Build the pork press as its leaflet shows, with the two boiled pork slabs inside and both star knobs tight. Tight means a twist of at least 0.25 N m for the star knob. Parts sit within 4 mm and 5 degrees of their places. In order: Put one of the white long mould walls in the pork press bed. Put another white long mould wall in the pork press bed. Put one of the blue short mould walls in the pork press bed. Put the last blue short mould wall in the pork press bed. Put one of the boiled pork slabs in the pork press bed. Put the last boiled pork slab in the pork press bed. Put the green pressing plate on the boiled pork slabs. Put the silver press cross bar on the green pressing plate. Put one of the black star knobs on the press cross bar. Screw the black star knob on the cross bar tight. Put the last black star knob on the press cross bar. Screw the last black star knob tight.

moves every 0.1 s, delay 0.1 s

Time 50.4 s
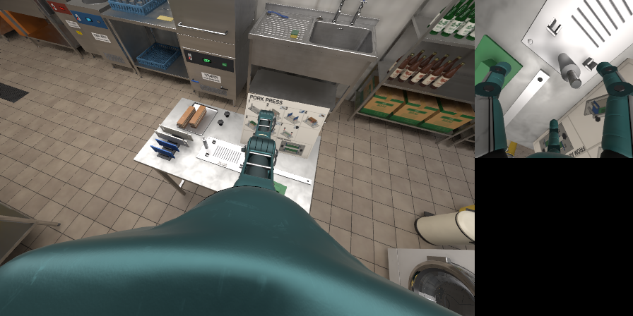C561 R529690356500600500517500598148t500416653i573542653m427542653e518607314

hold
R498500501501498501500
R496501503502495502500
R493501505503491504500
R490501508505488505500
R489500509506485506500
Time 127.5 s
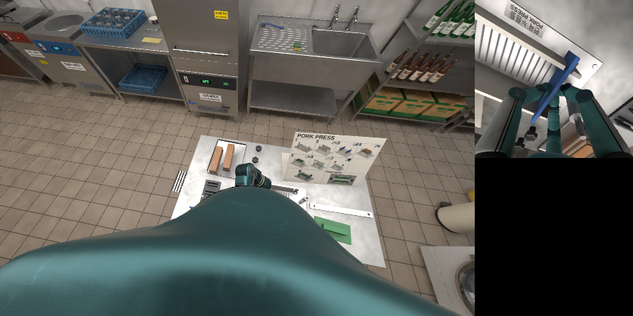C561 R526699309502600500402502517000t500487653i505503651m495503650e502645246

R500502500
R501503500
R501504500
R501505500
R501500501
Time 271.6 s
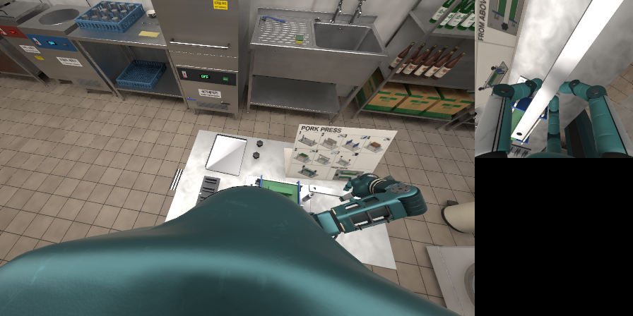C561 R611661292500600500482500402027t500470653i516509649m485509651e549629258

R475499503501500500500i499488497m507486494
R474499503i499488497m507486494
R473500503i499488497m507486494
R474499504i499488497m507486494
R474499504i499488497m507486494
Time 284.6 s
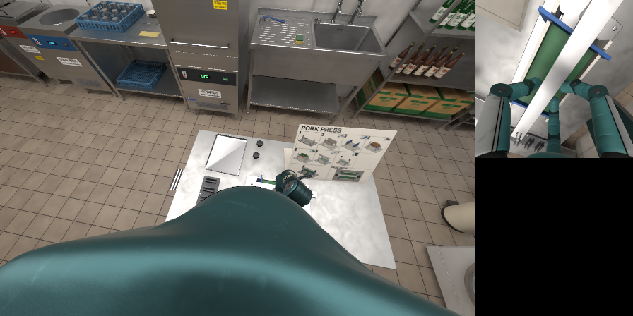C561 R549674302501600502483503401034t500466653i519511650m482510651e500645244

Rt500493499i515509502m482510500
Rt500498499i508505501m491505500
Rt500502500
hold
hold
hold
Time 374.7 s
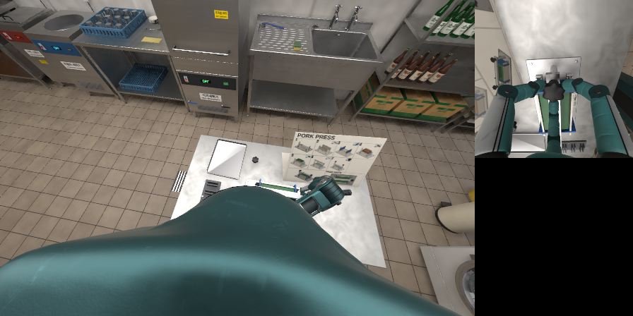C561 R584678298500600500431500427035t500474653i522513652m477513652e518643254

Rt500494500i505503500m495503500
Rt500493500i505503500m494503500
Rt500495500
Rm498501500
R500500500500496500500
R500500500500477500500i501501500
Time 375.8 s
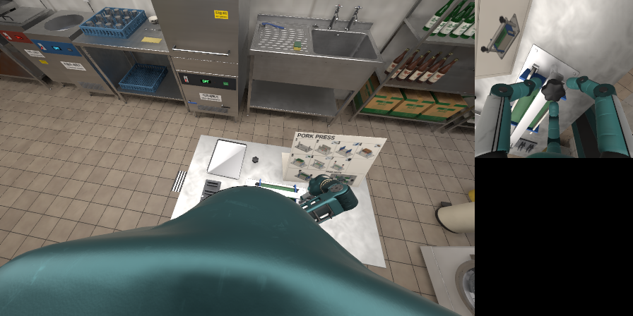C561 R584679298500600499505499400048t500468653i528516652m472516652e528640256

R500499501501465501500
R500500500500486500500
R500501500
hold
hold
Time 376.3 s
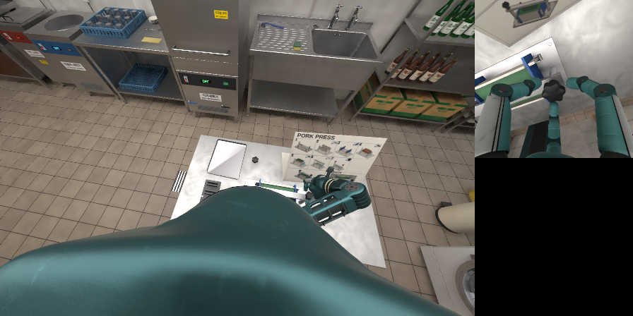C561 R584679299500600500545500411048t500468653i528516652m472516652e533638258

hold
Rt500503500i498499500m502499500
Rt500506500i496498500m504498500
hold
Rt500506500i497498500m504498500
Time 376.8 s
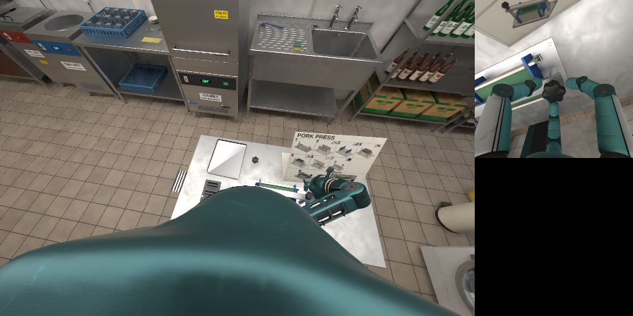C561 R584679299500600500544500410043t500472653i526515652m474515652e533638258

Rt500506500i496498500m504498500
Rt500506500m504498500
Rt500500499i496498500m504498500
Ri496498500m500500499
Rt500505498i498499499m503498498
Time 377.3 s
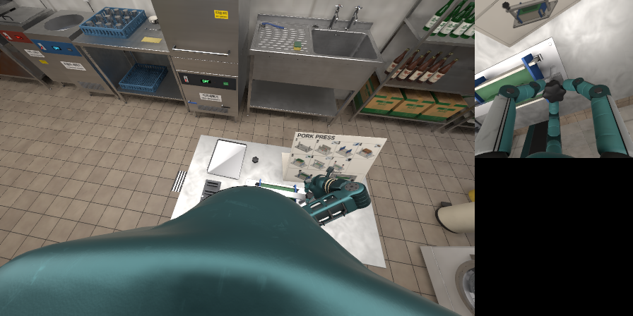C561 R584679299500600500544500410035t500475652i522513653m477513653e533638258

Rt500510498i494497498m507496497
Rt500513496i491495495m512493495
Ri490494495m512493495
R500500499500502500500t500512496i489493495m513492495
R500500499500516500500
R500500499500532500500
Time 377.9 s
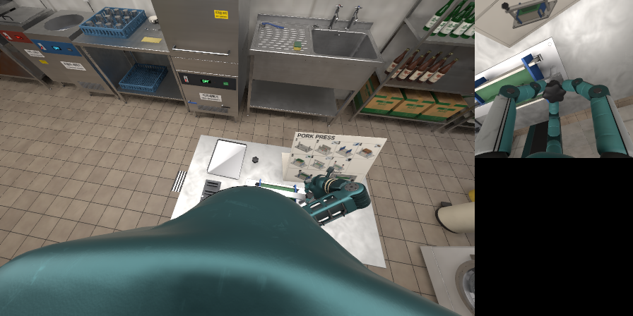C561 R584679299500600500537500407031t500477653i521512652m478513652e532638257

R500500499500542500500t500511495
R499500499500544500500
R499500499499544500500
R499500499499543500500
R499500500499543499500
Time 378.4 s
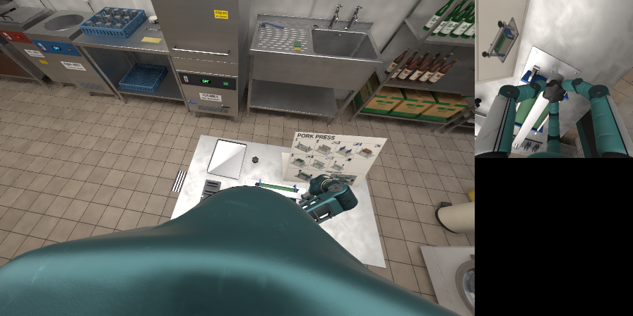C561 R584679298499600500464499407031t500477653i521512652m478512652e522642255

R499500500500541499500
R499499500500527499500
hold
hold
hold
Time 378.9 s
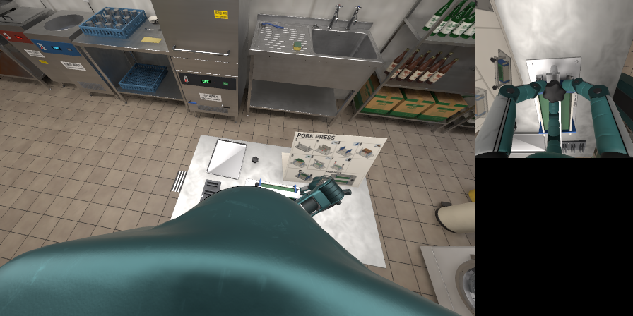C561 R584679299500600500431500427031t500477653i521512652m479512652e518642254

hold
hold
R498499500
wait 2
Rt500506498i494496498m506496498
Rt500500501i499500500m500500501
Rt500499500i501500500m499500500
Rt500499500i501501500m499501500
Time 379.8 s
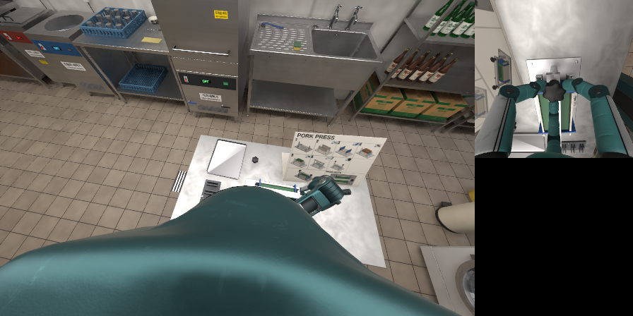C561 R584678299500600500432500427034t500476654i522513652m478513653e518643255

Rt500498499i502501499m498501499
Rt500498499i502501499m497502499
Rt500492499i506503500m494503500
hold
Rt500495500i503502501
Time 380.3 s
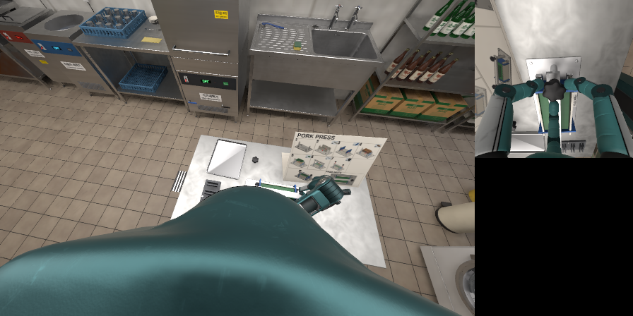C561 R583678299500600500432500427046t500468652i527516652m473516652e518643254

hold
R500500500500488500500
R500500500500467500500
R501500499500450500500
R501500499501443500500
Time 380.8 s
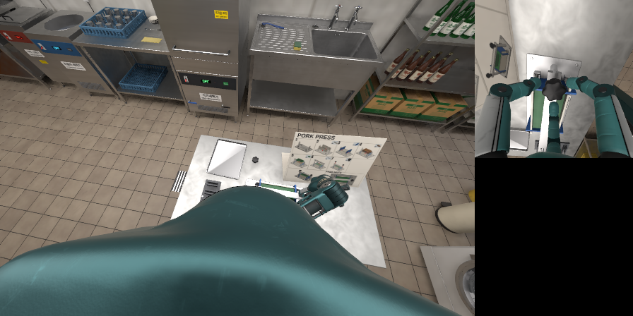C561 R583679298500600499465499406049t500467653i528516653m472516653e521642255

R501500500501442501500
R501500501500442501500
R501499501500455500500
R501499501501476500500
R500500500
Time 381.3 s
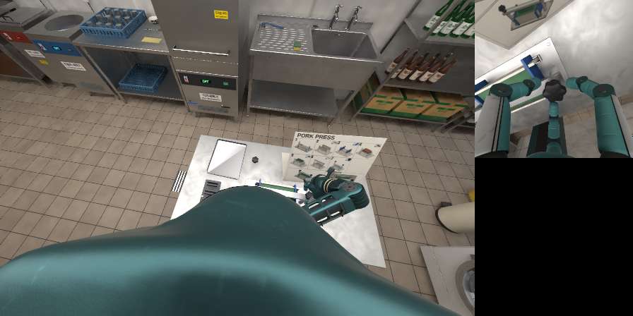C561 R583678299500600500544500410049t500467653i528516653m472516653e532638258

hold
hold
hold
hold
R501501500
R501501500
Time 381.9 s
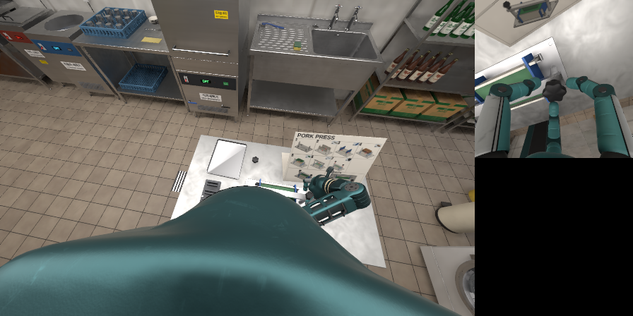C561 R583678299500600500545500411049t500467653i528516653m472516653e533638258

hold
hold
Rt500503500i497498500m503499500
Rt500505500i495497500m504497500
Rt500505500
Rt500505500i495497500m504497500
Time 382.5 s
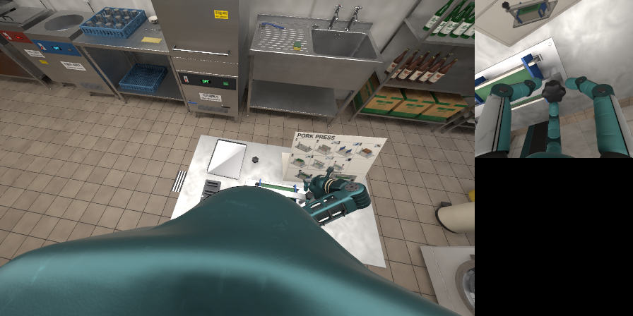C561 R584679299500600500545500411042t500470653i525514653m474515653e533638258

Rt500505500i495497500m504497500
Rt500505500i495497500m502499500
R500500500500503500500t500501499i498499499m502499499
R500500500499517500500t500504498i493496497m507496497
R500500500499532500500t500508496i489494494m512493495
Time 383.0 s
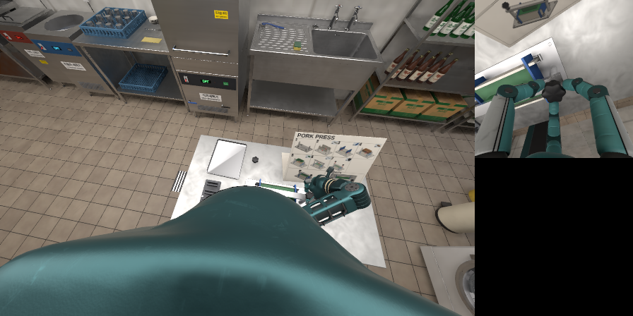C561 R584679299500600500541500409036t500474653i522513653m476514653e532638258

R499500500500541500500t500507497i491495496m510495496
R499500500500543500500t500506498
R499499500500543500500t500506498i491495496m509494496
R499499500500543499500t500508498i490494496m511494496
R499500500500544499500t500508497i489494495m511493495
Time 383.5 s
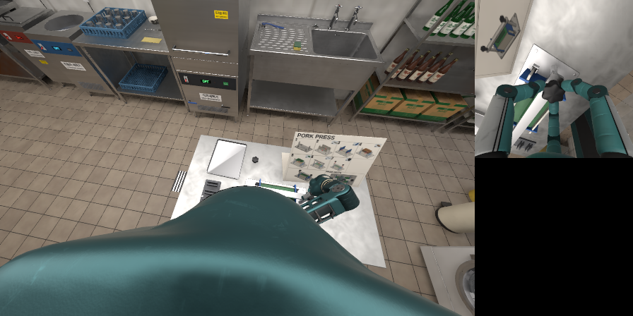C561 R584679298499600500471499404032t500476652i520512652m478513652e522642255

R499499501500541499500
R499499501500526499500
R500499501500510499500
hold
hold
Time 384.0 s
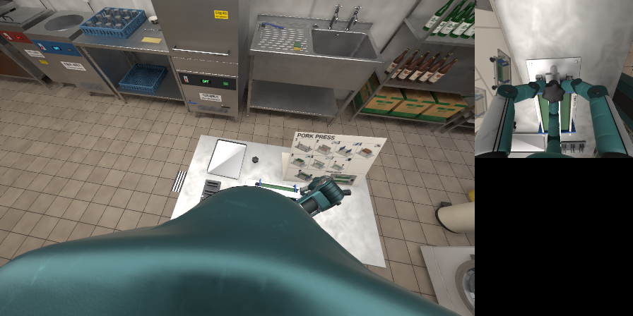C561 R584679298500600500431500427031t500476652i520512652m478513652e518643254

R500499501500500500500t500504499i494497498m506497498
Rt500499500i499500500m501500500
Ri501500500m499500500
Rt500498500i501501500m499501500
Rt500498500i502501500m498501500
Rt500497500m498501500
Rt500495500i506503499m495503500
Rt500495500m496502500
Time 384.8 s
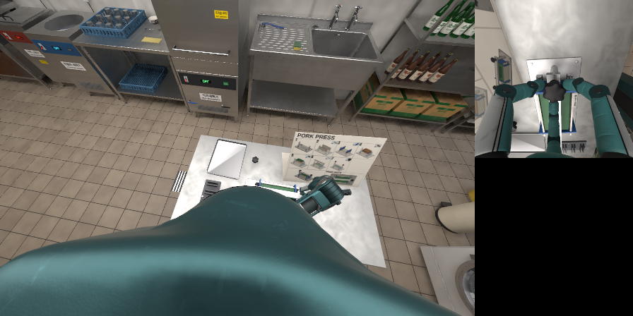C561 R584679299500600500431500427038t500473652i523513653m476514652e518643254

Ri504503500
Rt500498500
R499501500500488500500
R499501500500466500500
R500500500500449500500
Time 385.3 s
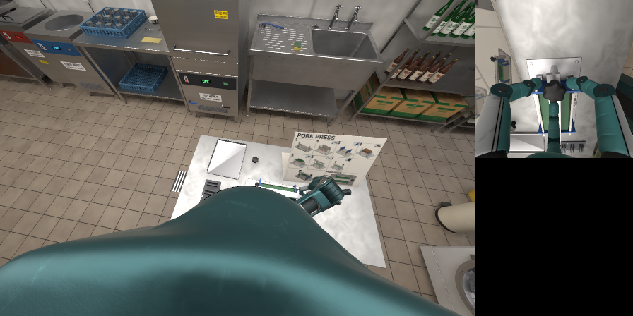C561 R584679299500600500440500420048t500468652i528516652m472516652e519642254

R501500499500443500500
R501500499500443500500
R501499500500442501500
R501499501501454501500
R501499501501476501500
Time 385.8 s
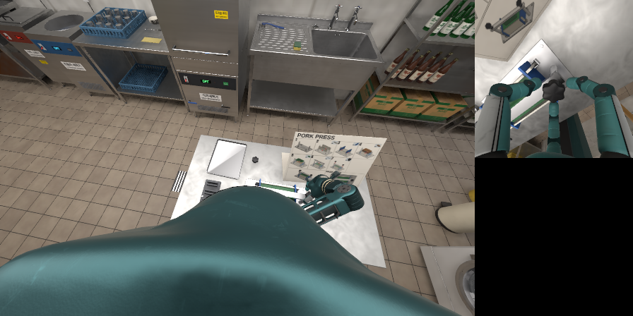C561 R584679299500600500534500406048t500468652i528516652m472516652e532638258

hold
hold
R499500499
hold
Rt500502500i498499500m502499500
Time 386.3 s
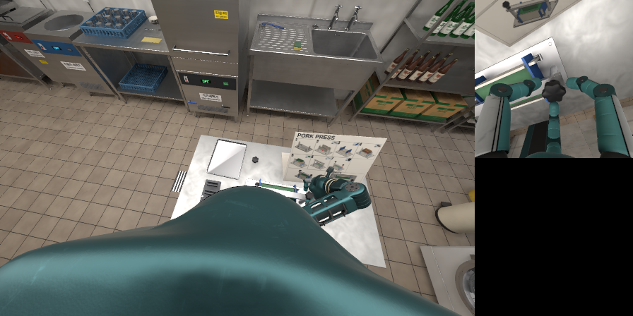C561 R584679299499600500545500411048t500468652i528516652m472516652e533638258

Rt500504500i496498500m504497500
Ri496498500
Rt500504500i496498500m504497500
Rt500504500i496498500m504497500
Rt500504500i496498500m504497500
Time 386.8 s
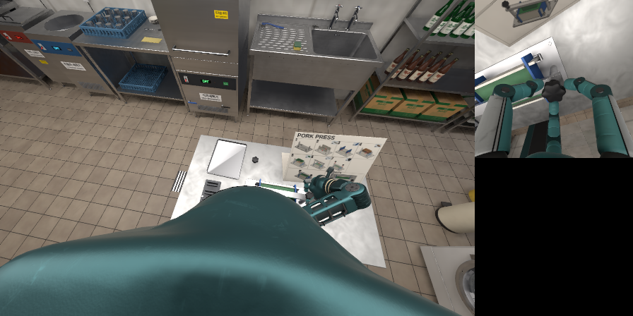C561 R584679298499600500545500411037t500473652i524514652m477513653e533638258

R500500500500503500500t500499500i496498500m501500500
R500500500500517500500t500501500i498499499m503498499
R500500500499532500500t500505498i493496497m508495496
R500500500499541500500t500510497i489494495m513493495
R500500501500543499500t500510496i489494495m513493494
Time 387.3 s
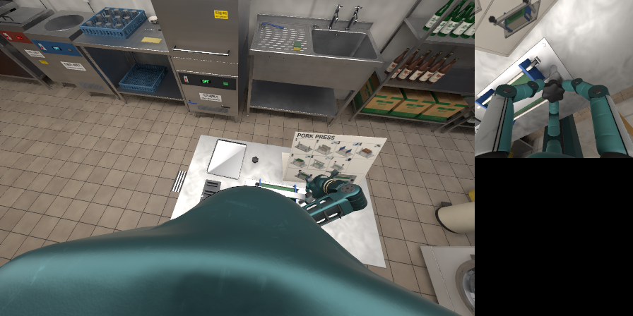C561 R584679298499600499509499400032t500475652i520512652m479512652e528640256

R500500501500543499500t500508497
R500499501500543499500
R500499501500543499500
R500499501500541499500
R501499501500527499500
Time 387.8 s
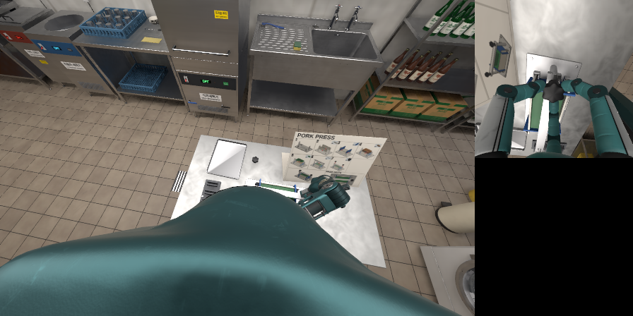C561 R584679298499600500438499421031t500476652i520511652m479512652e518642254

hold
hold
hold
R501499501t500504499i495497498m506497498
Rt500499500i499500500m501500500
Ri501500500m499500500
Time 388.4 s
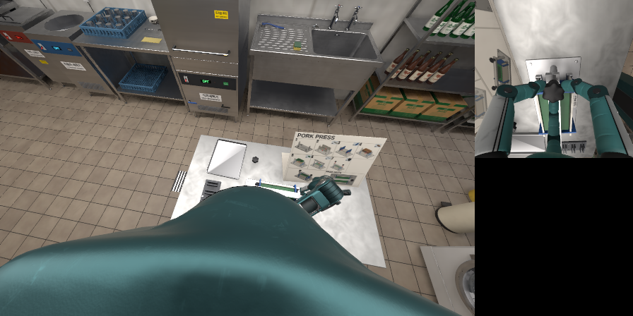C561 R584679299500600500431500428033t500475652i521512652m478513653e518643255

Rt500498500i501501500m499501500
Rt500498500i502501500m498501500
Rt500497500i502501500
Rt500495500i506503499m494503499
Rt500495500i505503500m495503500
hold
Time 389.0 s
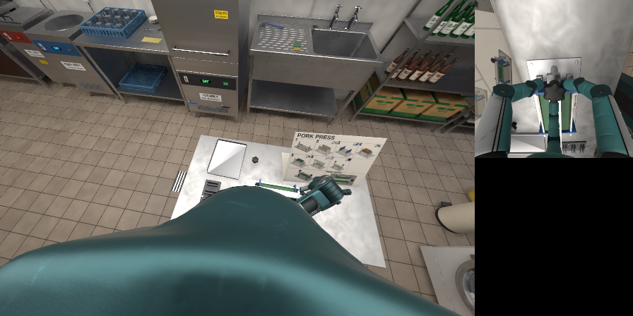C561 R584679299500600500431500427044t500469652i526515652m473515652e518643254

hold
R499500500500488501500
R500500500500466501500
R501500500500449500500
R501500500501443500500
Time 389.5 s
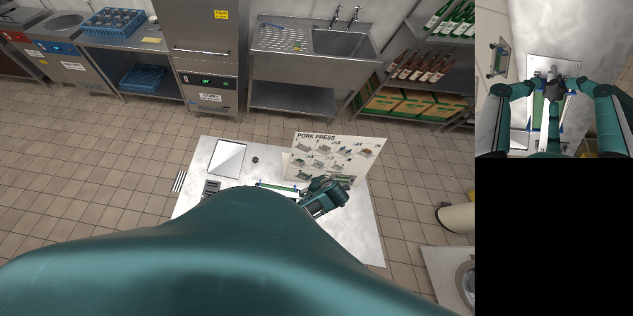C561 R584679299500600499465499406048t500468652i528516652m472516653e522642255

R500500500501442500500
R500500500501442500500
R500500500500454501500
R500499500500477501500
hold
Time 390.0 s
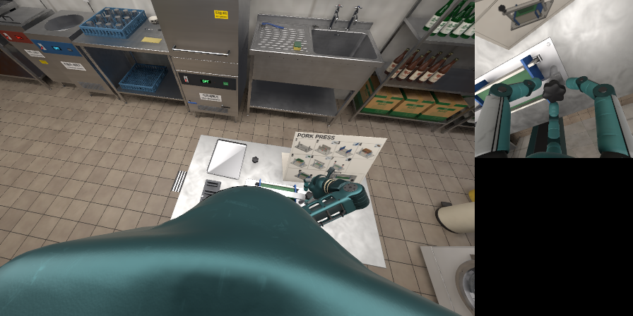C561 R584679299500600500545500410048t500468652i528516652m472516653e533638258

R500500500500500500500
hold
hold
Rt500504500i496498500m504497500
R500500500
hold
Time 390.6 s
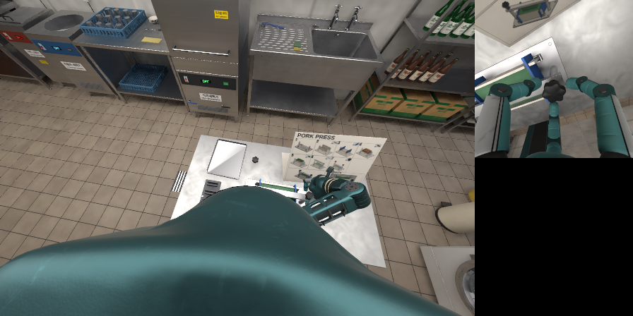C561 R584679299500600500545500411044t500470652i526515652m473515653e533638258

Rt500504500i496498500m505497500
Ri496498500
Rt500504500i496498500m504497500
Rt500504500i496498500m500500499
Rt500499500i499499499m502499499
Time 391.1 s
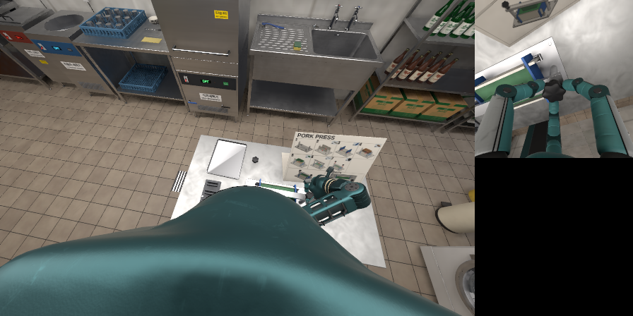C561 R584679299500600500544500410035t500474652i522513653m477513653e533638258

Rt500503499i494497498m507496497
Rt500506498i491495496m511493496
R500500500500509500500t500506498
R500500500500525500500
R500500500500538500500t500506498i491495496
R500499500500543500500m510494496
R500499500500543500500
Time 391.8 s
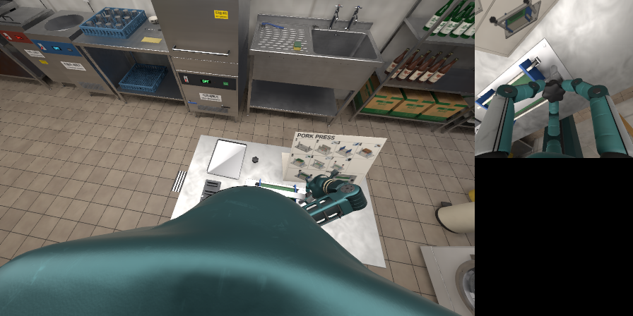C561 R584679298499600500509500400032t500476652i521512652m479512652e527640256

R500500500500543499500t500507497i490494495m511494495
R500500500499543499500
R500499500499543499500m512493495
R500499501500534500500t500507497i489494495m513493494
R500499501501518499500t500508497
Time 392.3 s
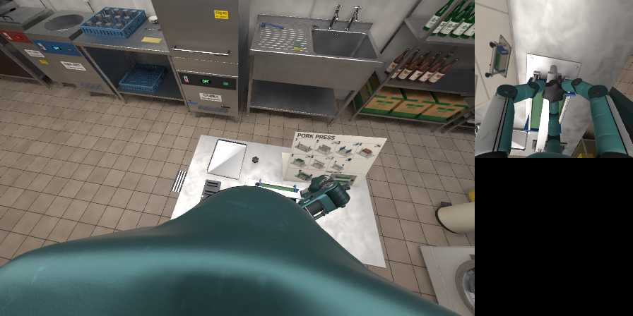C561 R584679298499600499438499421032t500476652i521512652m479512652e519642254

hold
hold
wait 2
Rt500504499i494497498m507496498
Rt500499500i499500500m500500501
Ri501500500m499500500
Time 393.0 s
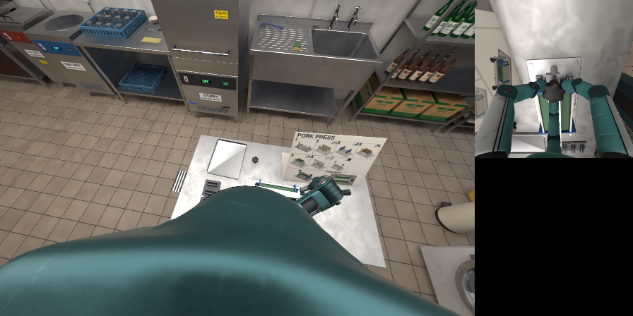C561 R584679299500600500431500427033t500476652i521512652m478513653e518643254

Rt500498500i501501500m499501500
Rt500498500i502501499m498501499
Rt500497500i502501499m498501499
Rt500495500i505503499m495503499
Rt500495500i505503500
hold
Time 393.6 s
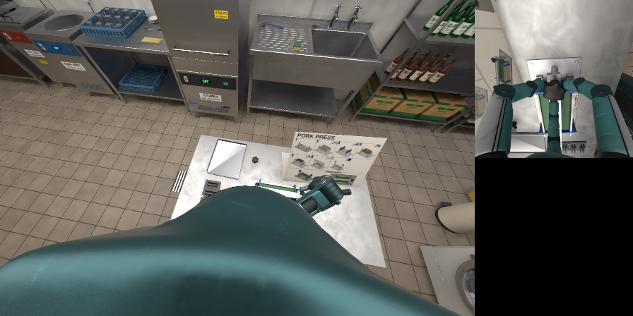C561 R584678299500600500431500427042t500471652i525515652m474515652e518643254

Ri502501501
R499501499499488501500
R499501499499466501500
R500500499500449500500
R501500500501443500500
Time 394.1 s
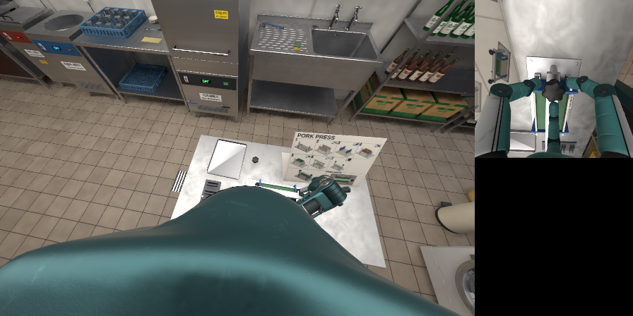C561 R584679298499600499456499410048t500468652i529516653m472516652e521642255

R501500500501443501500
R501500500500442501500
R501499501501454500500
R501499501501476500500
R500500500
